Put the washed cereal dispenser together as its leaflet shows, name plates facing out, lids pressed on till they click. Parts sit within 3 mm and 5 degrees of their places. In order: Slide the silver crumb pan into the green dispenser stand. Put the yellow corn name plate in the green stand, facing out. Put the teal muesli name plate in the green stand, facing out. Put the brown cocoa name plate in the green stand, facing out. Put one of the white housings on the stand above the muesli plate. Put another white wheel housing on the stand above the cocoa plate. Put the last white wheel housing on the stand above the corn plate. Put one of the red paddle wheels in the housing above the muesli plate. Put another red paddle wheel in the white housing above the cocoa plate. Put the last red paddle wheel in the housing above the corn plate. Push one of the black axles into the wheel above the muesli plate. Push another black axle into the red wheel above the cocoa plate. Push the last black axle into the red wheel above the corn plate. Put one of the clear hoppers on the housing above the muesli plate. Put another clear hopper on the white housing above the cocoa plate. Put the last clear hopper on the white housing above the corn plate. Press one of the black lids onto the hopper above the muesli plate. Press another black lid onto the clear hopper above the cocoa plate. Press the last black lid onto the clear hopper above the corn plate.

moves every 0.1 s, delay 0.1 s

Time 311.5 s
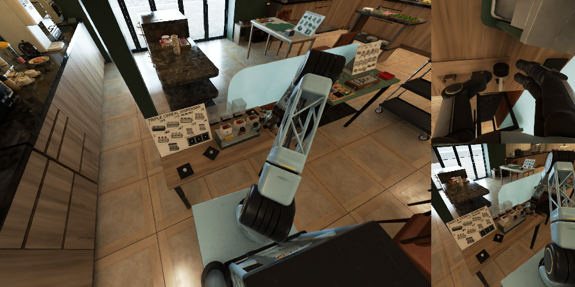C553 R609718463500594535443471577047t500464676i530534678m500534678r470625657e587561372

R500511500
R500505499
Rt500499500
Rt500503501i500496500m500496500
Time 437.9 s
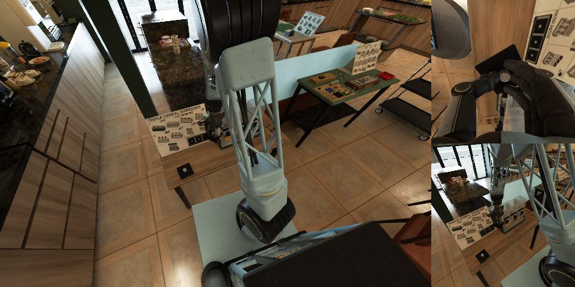C553 R498669401497600505457494590019t500482675i530510676m500524679r470513676e507513325

R506444504500501499500
R506448504
R505453503499501499500
R506464504499502499500
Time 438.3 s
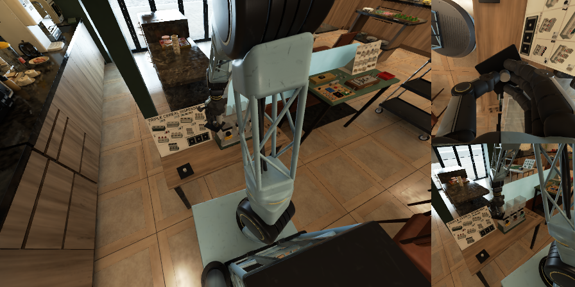C553 R500647402497600505458494591019t500482675i530510676m500524679r470513676e515506311

R508475505
R509484507500502500500
R513490508500503500500
R523494513500504500500
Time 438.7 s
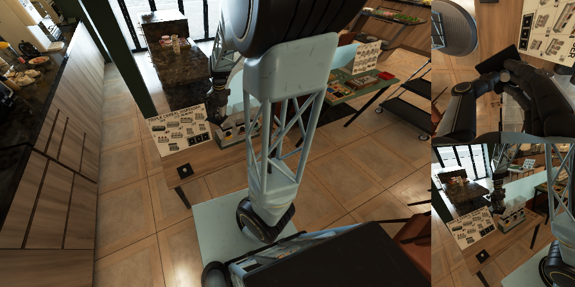C553 R503637404498600505461494592019t500482675i530510676m500524679r470513676e519504306

R534497519499506500500
R543499525499508500500
R547499528500509500500
R549499528500510500500
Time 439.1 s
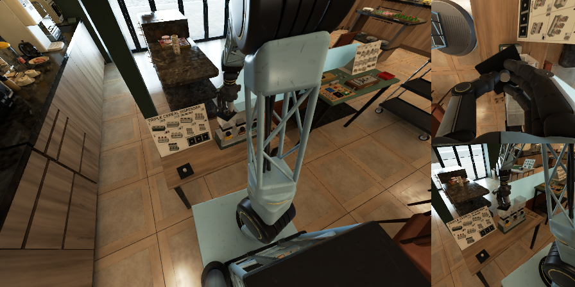C553 R518636413498600504470495595019t500482675i530510676m500524679r470513676e520505311

R550500528500510499500
R550500528500510499500e499511527
R549500528501510500500
R549500528501510500500
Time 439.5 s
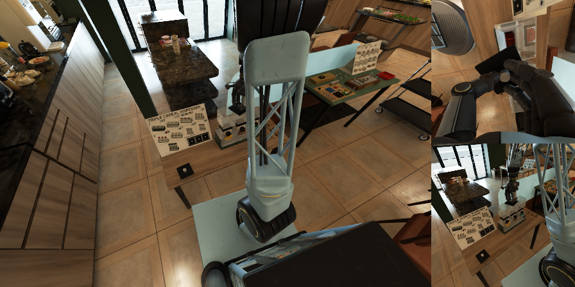C553 R539635424499600504484496599019t500482675i530510676m500524679r470513676e521509322

R550500528500510499500
R549500528500509499500
R548500528501509500500
R548499527501510500500
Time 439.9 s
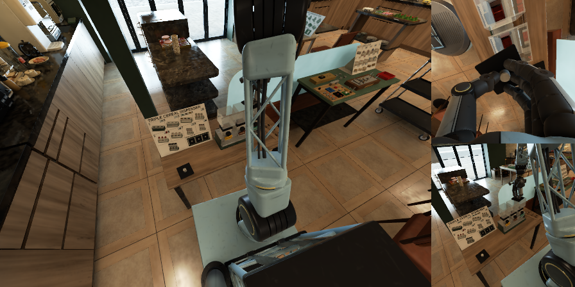C553 R560635436500600504498496600019t500482675i530510676m500524679r470513676e524515335

R547500526500509500500e510519531
R539500523500508500500
R532500518501506499500
R523499512501504499500
